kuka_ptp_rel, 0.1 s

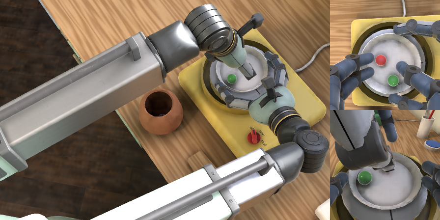R joints 49 70 84 71 -77 -22, 546 -396 114, 76 54 -38, 60 -79 9, 103, tips 0 -61 145, 12 59 147, -12 60 146. L joints -49 90 239 -6 -67 90, 564 -380 149, 32 -22 -92, -75 -65 -10, 30, tips 0 24 145, 12 -23 146, -12 -23 146. Torso joints 630. Camera 30 -410 1110, 37 15 -91, 19 -98 -9

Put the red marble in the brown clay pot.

R: GRIP(101.3)
L: PTP_REL {A1 0.08, A2 -0.67, A3 2.1, A4 0.00, A5 0.68, A6 -0.02}
L: GRIP(29.7)
